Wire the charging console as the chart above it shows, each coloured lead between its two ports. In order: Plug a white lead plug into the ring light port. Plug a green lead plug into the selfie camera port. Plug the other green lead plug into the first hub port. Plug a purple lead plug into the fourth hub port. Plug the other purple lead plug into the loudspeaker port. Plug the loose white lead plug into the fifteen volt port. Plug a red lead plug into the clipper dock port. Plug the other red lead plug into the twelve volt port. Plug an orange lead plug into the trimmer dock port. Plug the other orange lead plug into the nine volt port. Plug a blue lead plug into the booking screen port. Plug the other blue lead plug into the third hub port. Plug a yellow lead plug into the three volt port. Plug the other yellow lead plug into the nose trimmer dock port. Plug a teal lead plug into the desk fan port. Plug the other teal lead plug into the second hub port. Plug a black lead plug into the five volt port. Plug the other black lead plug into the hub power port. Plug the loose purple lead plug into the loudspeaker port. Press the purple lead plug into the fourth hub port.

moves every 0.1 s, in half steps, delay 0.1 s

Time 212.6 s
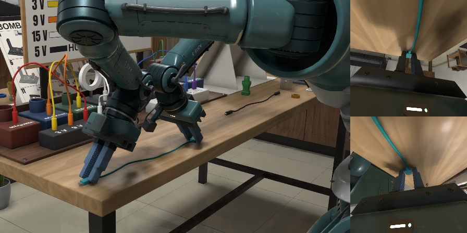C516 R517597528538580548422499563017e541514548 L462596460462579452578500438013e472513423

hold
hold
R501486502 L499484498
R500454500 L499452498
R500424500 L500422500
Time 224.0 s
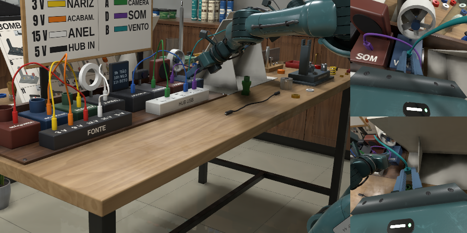C516 R563555671423560522527500596016e679508668 L515580658435561546558500581015e551529560

hold
L503496497
L519476486
L534452475
L545432468
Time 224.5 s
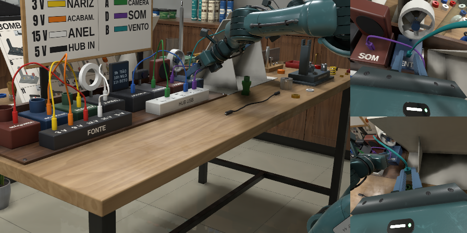C516 R563555671423560522527500596016e679508668 L516578657435561546558500581027e548527559

L548424465500502500500
L550426458500506500500
L552432451500510500500
L558440441500518500500e458454448
L556452427500522500500e454456436
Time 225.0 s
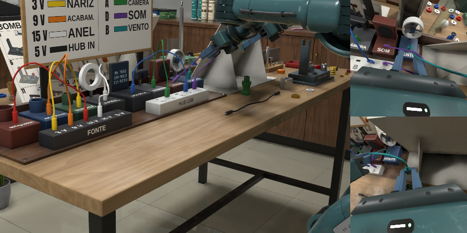C516 R563555671423560522527500596016e679508668 L528560646437560549561500579027e538515549

R497500497 L550460421499522498500
R493502492500502500500 L540464422499522498500
R481504477500504500500 L519472422498520501500
R467506458500506500500 L495482420498516501500
R450510437500510500500 L470490419500510500500e465490402
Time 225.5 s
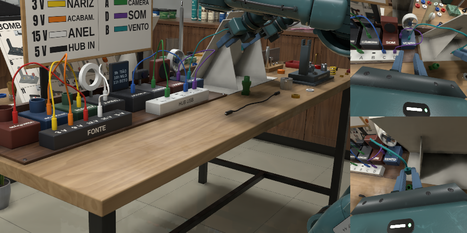C516 R561555669424560523529500596016e677508669 L540549626448560561576500565027e527506531

R443510425500512500500 L451496418500508500500e470496392
R438510418500512500500e391496499 L443500419500506500500e477500386
R438510418500512500500e386498490 L443500421499506498500e488500389
R438510418500512500500e384502480 L441500421498506499500e495500385
R438512418500512500500e384506474 L441500419498506501500e506506384
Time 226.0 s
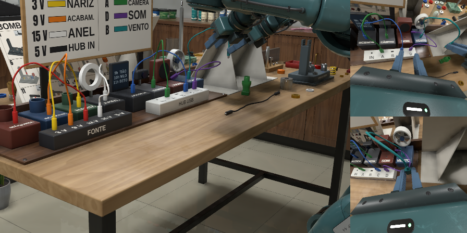C516 R546558649426560531538500592016e651508669 L528547604453560565581500559027e520505502

R438512418501514502500e384508461 L441500419500506500500e514510383
R441510419501514502500e392508452 L443502421500506500500e522512389
R441510419500512500500e396510443 L441502421500506500500e531512391
R438510418500512500500e400512436 L441502421500506500500e539510397
R438512418500512500500e405518426 L441502421500506500500
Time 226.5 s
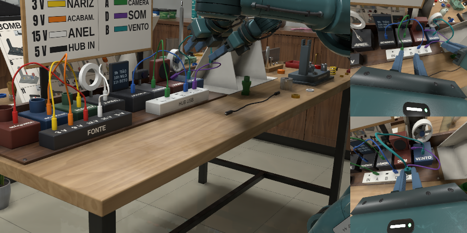C516 R530561627430560539549500587016e620510657 L513548582457560567584500554027e525508471

R440512424500510500500e417514422 L445500425500506500500
R441516440500510500500 L452500435500506500500
R440524459 L465500452
R443536483498504501500 L479502473
R451544502 L493500490
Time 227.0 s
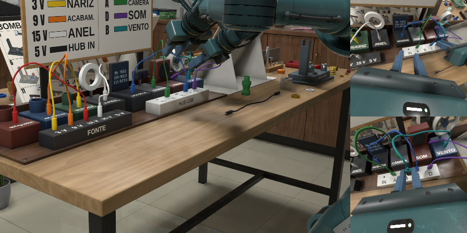C516 R513565609435560546558500582016e600515638 L499548564461560569587500550027e536511452

R463544509
R475540507501498502500 L500500500
R487532504
R497520503
R500510500
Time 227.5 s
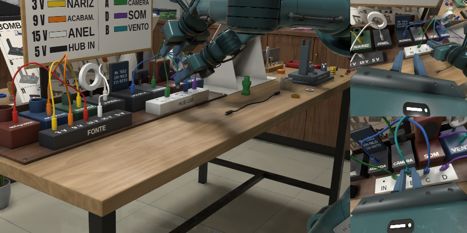C516 R504576610435560546558501581016e596522631 L499548562461560569587500550027e536511451

R501504502
R500502500
hold
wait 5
L499500498
hold
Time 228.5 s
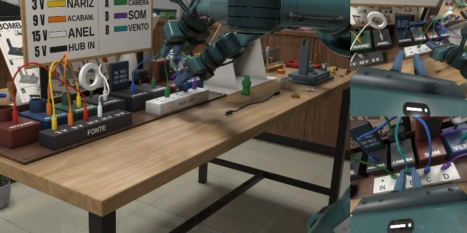C516 R504577610435560546558501581016e596523631 L499548562461560569587500550027e536511451

hold
hold
R499506502
R499510504
R501514502
R500514500
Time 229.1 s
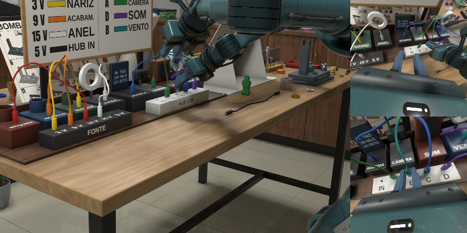C516 R504578610435560546558501581016e596524631 L498548562461560569587500550027e537511451

R499514498
R500514500
R504516499
R504522499
R503528497
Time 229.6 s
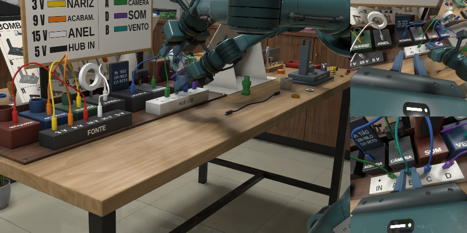C516 R504581610434559547558501581016e596526631 L499548562460560569587500550027e537511451

R505532496
hold
hold
R504516499
R502508499
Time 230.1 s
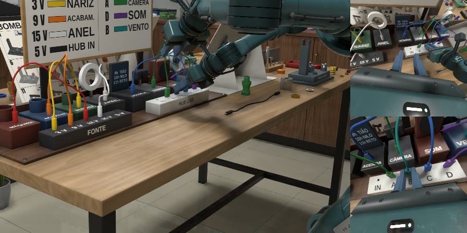C516 R504583610433557547558501581016e596527630 L499548562460560569587500550027e536511451

R502502499
R502496499
R502494499
L500498500
R502494499
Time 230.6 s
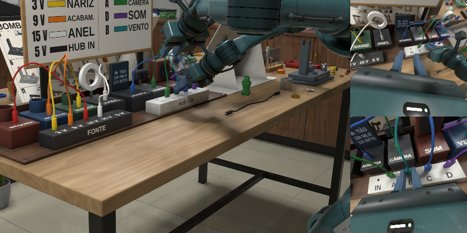C516 R504582610435560546558501581016e596526630 L498548562461560569587500550027e537511451

hold
R502494499500500500515
hold
hold
hold
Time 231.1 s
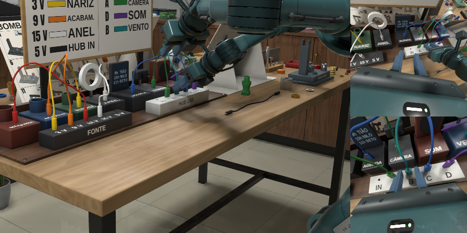C516 R504582610435560546558501581031e596526631 L498548562460560569587500550027e536511451

R504496499
R521476486e500478506
R540456472
R554448465501500498500 L502502501498502501500
R560452470500496494493 L507504504494504500497
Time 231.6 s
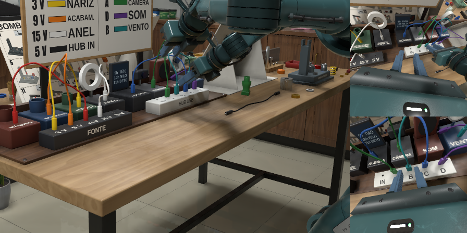C516 R510575606435560546558501582031e597522632 L498548562461560569587500549027e536511451

R559464489502490487500 L514512511487508500507
R557476510503486480500 L521516515482512501500
R553484526503482476500 L527522519476514503500
R550488535504478472500 L531526522473516502500
R549490540506476469500 L533528521471518502500
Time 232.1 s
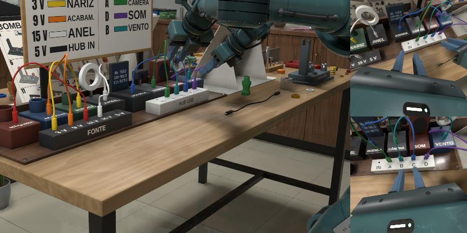C516 R526568607439569540546490588024e603514642 L504552566467571562591508540024e533509456

R549490540506476469500 L533528520471518502500
R549490540504476472500e547466538 L531526520473516502500e477476550
R551492539504476472500 L531526522473516502500
R552492541504478470500 L531526522471518502500
R552494543504478470500 L534524523471518500500
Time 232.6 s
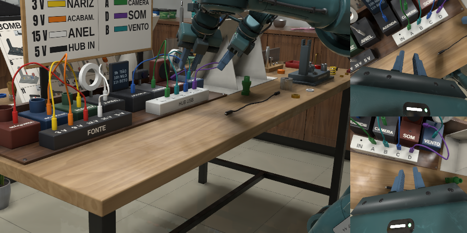C516 R539565618452582531521476595024e615505653 L512559572474585547596517521024e526504470

R557498546504476472500 L535520525471516500500
R563504550506476471500 L539516526471516502500
R564508554506478469500 L539514526473516502500
R564508554506478469500 L539514526473518502500
R566510556504476472500e554488520 L541516527471518502500
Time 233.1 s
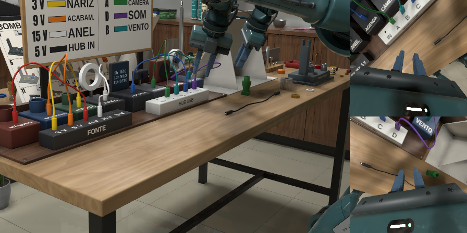C516 R555566631470592527492470595024e629502661 L522564578479594526598521500024e522499489

R569512557504476472500e553492518 L542514529471518502500
R566510556506476471500 L542514529473516502500e511480586
R566510554506476469500 L539514528473516502500e515486585
R564508556504478470500 L538514529471518502500
R565508558504478470500 L538514529471518502500
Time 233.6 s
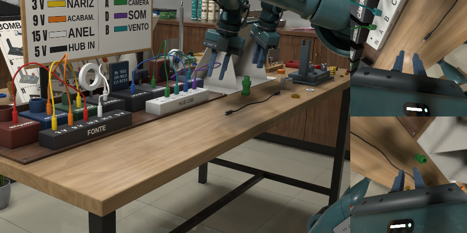C516 R574568646490596526463472588024e643500666 L533568586480598504596520479024e523495512

R564510556506476471500 L537512527473516502500
R563512552506476471500 L536514525473516502500
R553518545506476471500 L531520520473518502500
R542526538506478469500 L525528515471518502500
R533534526506478469500 L515534508471516502500
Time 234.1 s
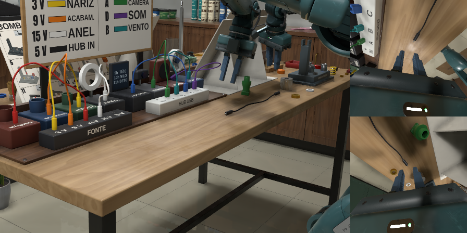C516 R590572660509595531438481576024e653502668 L542573593478596482590513459024e530497534

R522538519504476472500 L509540504471516502500
R517540514505478474500e470506496 L504538501473516502500
R514536511505480476500 L504536501475516501500
R510528507503484480500 L502526501484512501500
R507518504500490487500 L502518501490508501500
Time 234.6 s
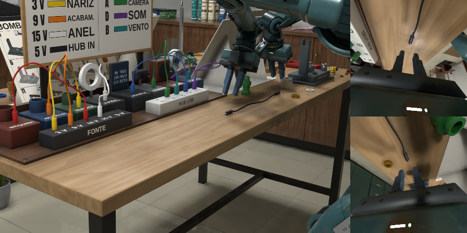C516 R595582665526589539421496561024e647504668 L545583594473588462583502444024e537504548

R503508503502496493500 L502508499494504502500
R502504501501498498500 L500504500
R500502500
hold
hold
hold
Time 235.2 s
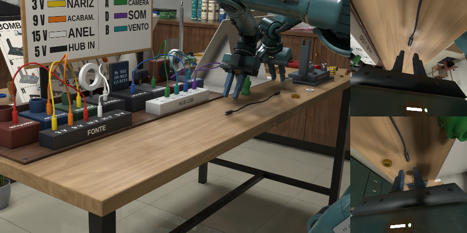C516 R596584666528587540419499558024e644505667 L545584594471587460581500442024e539507550

R499520498507498496500 L501518502493500504500
R498540499514498490500 L501536502486500508500
R498548501514498490500 L502544501486500508500
R498542501510498493500 L500538500490500507500
R498532501507500496500 L501530502493500506500
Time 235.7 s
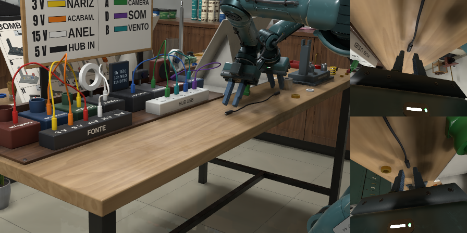C516 R596592665533582548418500557024e638509666 L545592594467581452582499442024e543512555

R498524501 L501524502
R500518500 L500518500
R500510500 L500512500
R500504500
L500504500
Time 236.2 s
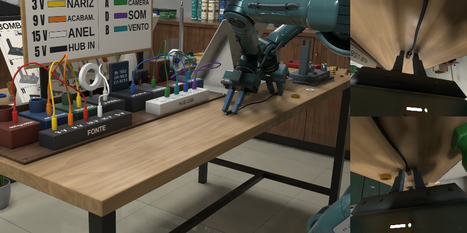C516 R596597666534580549418499558024e634512665 L545596594465580450582500442024e546517558

R500504500500500500476 L500504500499500498476
hold
L502504499
hold
R499498502 L502498499
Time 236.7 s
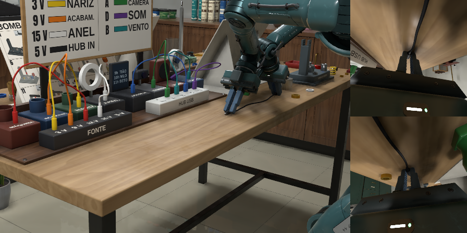C516 R596597665534580550418499558011e634512665 L545596595465580450582500442010e546517558

R499472502 L502472499
R498442499 L498440499
R491428490499502504500 L494426493504498501500
R483432484498506509500 L484432488511494501500
R467440474496512516500e501466496 L475440480517488501500
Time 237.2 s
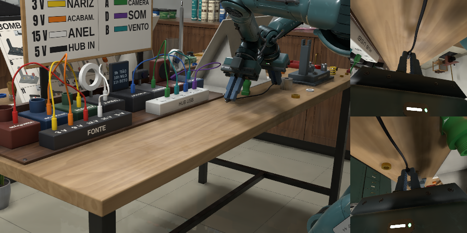C516 R594585664532581549419497558011e637507665 L544584594466581452582501443010e544510556

R456446465494516523500 L467444472521484502500
R451450460495516524500 L464450469524482503500
R451456462494516523500 L464456471523484501500
R461468472495512518500 L473468479517488501500
R474480483497508511500 L483480486511492501500
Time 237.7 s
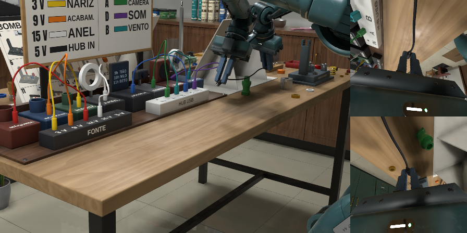C516 R582571655522589541429486569011e635501664 L535571586470589465589513456010e533497539

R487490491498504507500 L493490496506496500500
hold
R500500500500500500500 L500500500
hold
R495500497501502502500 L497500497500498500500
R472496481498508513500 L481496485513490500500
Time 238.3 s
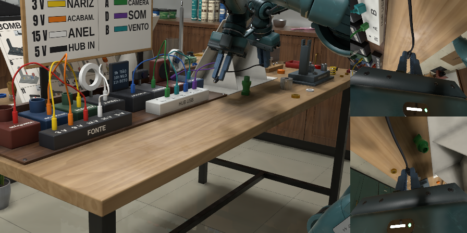C516 R580569653519590539432484571011e634500663 L534569585471590468590515459010e531495534

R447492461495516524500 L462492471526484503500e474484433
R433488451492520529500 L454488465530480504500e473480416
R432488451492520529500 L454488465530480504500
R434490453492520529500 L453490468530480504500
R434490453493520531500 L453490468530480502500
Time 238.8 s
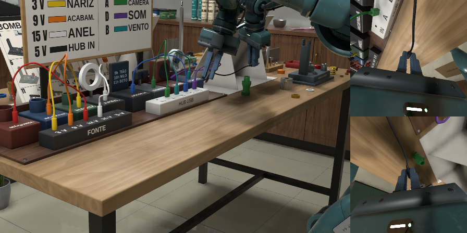C516 R567567644506594533447475581010e628500660 L525567578472594483594524477010e525492517

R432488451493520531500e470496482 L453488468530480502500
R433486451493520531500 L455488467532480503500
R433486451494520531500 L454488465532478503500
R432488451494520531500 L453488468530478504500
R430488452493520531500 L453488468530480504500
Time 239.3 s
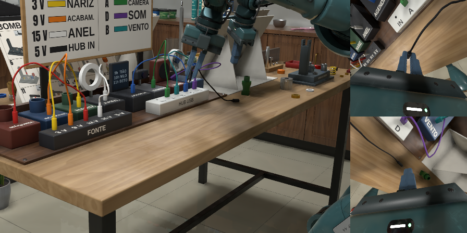C516 R549564630484595527472469591000e620500655 L512564569470595506595530503010e523494493

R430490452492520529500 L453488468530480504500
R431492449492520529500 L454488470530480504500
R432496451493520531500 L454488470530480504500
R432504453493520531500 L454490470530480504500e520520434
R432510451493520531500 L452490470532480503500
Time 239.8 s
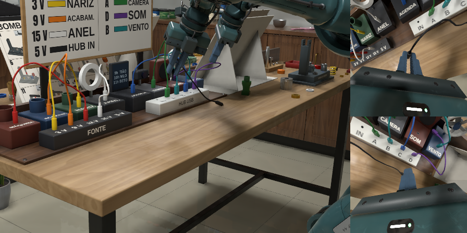C516 R529562617463589526499472596000e610502648 L500560561464590526591528530010e526500472

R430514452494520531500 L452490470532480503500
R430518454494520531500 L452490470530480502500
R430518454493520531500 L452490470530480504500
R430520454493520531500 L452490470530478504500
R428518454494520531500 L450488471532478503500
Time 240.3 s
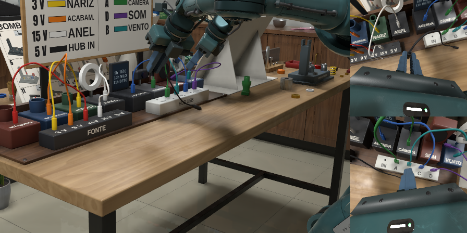C516 R510565604444578529524482595000e598509635 L487558552455578543583518553010e532507457

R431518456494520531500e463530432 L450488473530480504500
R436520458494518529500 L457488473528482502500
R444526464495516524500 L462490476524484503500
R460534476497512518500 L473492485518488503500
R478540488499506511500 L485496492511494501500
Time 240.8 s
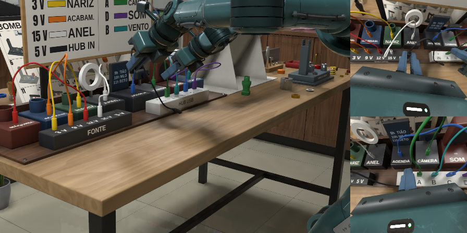C516 R493571592432564536544497590000e589519617 L474555545444564553571504570010e538511449

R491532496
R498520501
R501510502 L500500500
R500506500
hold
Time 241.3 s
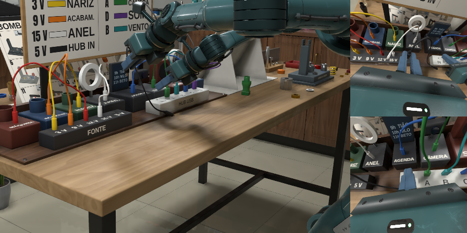C516 R490578590430561537546499589000e588524611 L473554544442561554569501572010e539512448

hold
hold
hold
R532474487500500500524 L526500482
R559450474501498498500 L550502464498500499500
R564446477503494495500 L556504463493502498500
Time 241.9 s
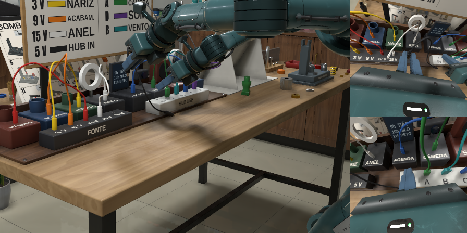C516 R492576589430561537546499589000e588523613 L474555543443561554569501572010e540513446

R550462487505488488500 L546510472488506495500
R535482500509482481500 L533516484484508494500
R524492505512478478500 L524518491479510494500
R521496508512476476500 L520520496477512492500
R522498510511474474500 L520520496476512490500
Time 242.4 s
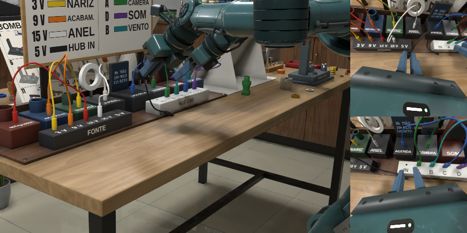C516 R504568586433567532533488594024e591514623 L486557536448569549573507568010e546515441

R522498510512474476500 L520520496476512490500
R521498508512474476500 L520518496477510492500
R522498510514476475500 L519520494477510492500
R522498510514476475500 L521520494477512492500
R522498510512474476500 L521518494476512490500
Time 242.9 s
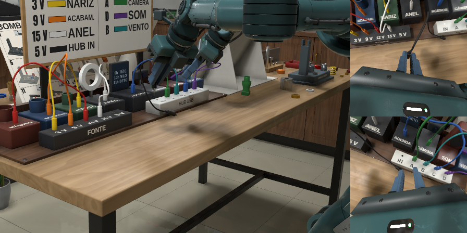C516 R510567589443578526506473596024e594509627 L491563535459583538581514558010e542513445

R522498512512474476500 L519518494476510490500e481484522
R522498512512476476500 L519518494477510492500e482482524
R522498510512476476500 L521518492477512492500
R522496510511474474500 L521516492477512492500
R522494512512474476500 L519516494477512492500
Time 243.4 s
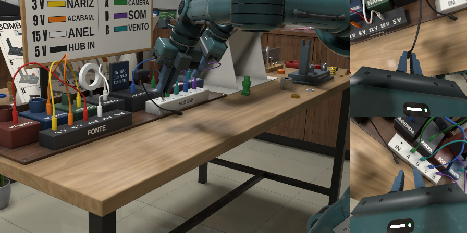C516 R516567592456587523476464590024e595506629 L497568533469592522587519545010e537510450

R522496512514474475500 L519518494474510491500
R522496512514476475500 L521518492474510491500
R522498512512476476500 L521516492477512492500
R520500513512474476500 L521518492477512492500
R519504515512474476500 L521520492474512491500
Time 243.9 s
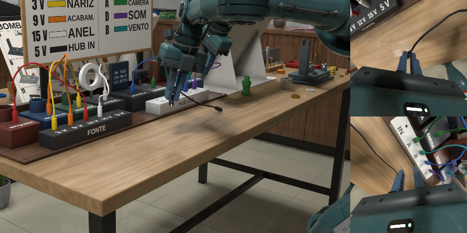C516 R523566595471592525447463576024e596503629 L502572531478597504593520531010e532507457

R519506515514476475500 L522524491472512489500
R519510515514476475500 L524524491472514489500
R517510516512474476500 L524524491472514491500
R516512518512474476500 L522524491472514491500
R516512518512476476500 L522524491472514489500
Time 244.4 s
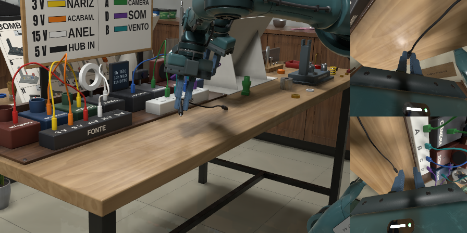C516 R528567599486594530423470557024e595503627 L508578529486597481598517514010e527506467

R516510518512476476500 L522522491472514489500
R516510518512474476500 L522522491470514490500e483496557
R516510518514474477500 L521522492470514490500
R516510518514476477500 L521522492472514491500
R515508516512476478500 L521522492474512491500
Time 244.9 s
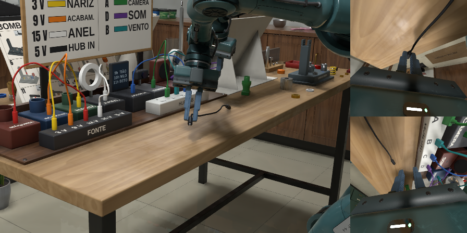C516 R532570604499592540407484533024e593504624 L514584527491590457600509497010e522505481

R515508514510478478500 L521518492474512491500
R510506514508484483500 L515514495479510494500
R507504508505488488500 L510510497488506495500
L505504496495502497500
hold
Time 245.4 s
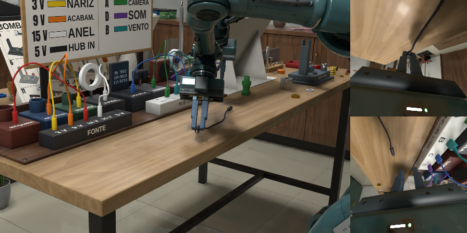C516 R535572608506588548401499515024e592505622 L519589525492580441599500487010e520508492

R500500500 L500500500
hold
hold
B500503500
B500507500
B500512500
